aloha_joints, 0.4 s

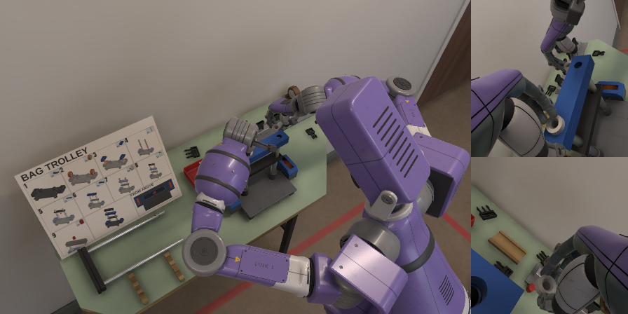R joints 107 58 -72 121 55 -87 68, 521 -208 180, 0 0 -100, 99 -15 0, 18, tips 14 32 124, 24 66 125, 5 64 125, -10 44 56. L joints 122 36 -74 107 91 -71 11, 488 2 272, 1 0 -100, -48 87 0, 35, tips 15 -22 125, 24 -72 126, 6 -71 125, -10 -40 66. Torso joints 409. Base. Camera 59 634 1223, 37 -49 -79, -77 -63 3
[2.131, 0.625, -1.287, 1.860, 1.587, -1.231, 0.200, 0.36, 0.015, -0.022, 0.125, 0.024, -0.072, 0.126, 0.006, -0.071, 0.125, -0.010, -0.040, 0.066, 1.871, 1.017, -1.265, 2.113, 0.956, -1.514, 1.190, 0.19, 0.014, 0.032, 0.124, 0.024, 0.066, 0.125, 0.005, 0.064, 0.125, -0.010, 0.044, 0.056, 0.409, 0.000, 0.000, 0.000]

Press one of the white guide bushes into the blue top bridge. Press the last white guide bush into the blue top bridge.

[2.149, 0.683, -1.273, 1.870, 1.575, -1.257, 0.286, 0.47, 0.015, -0.017, 0.125, 0.024, -0.077, 0.126, 0.006, -0.076, 0.126, -0.010, -0.040, 0.066, 1.933, 1.039, -1.199, 2.099, 1.097, -1.485, 0.993, 0.03, 0.017, 0.058, 0.113, 0.022, 0.050, 0.119, 0.005, 0.052, 0.120, -0.010, 0.043, 0.056, 0.409, 0.000, 0.000, 0.000]
